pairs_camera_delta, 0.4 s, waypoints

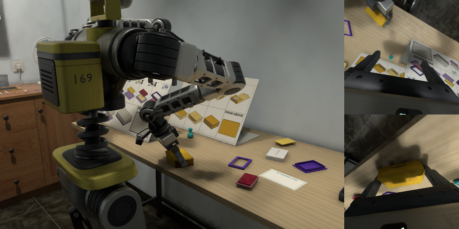R 18 157 1079, 44 80 40, -36 -25 90, 110. L -40 -133 1181, 1 96 27, -81 -15 56, 110. Base. Camera 461, -1 -96 -27

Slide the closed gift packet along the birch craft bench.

R: position x=+11 y=-1 z=+5 rotation rx=+0.2 ry=-0.1 rz=-0.9 | L: position x=+0 y=+0 z=+0 | base forward=+0 left=+0 turn_left=+0.0
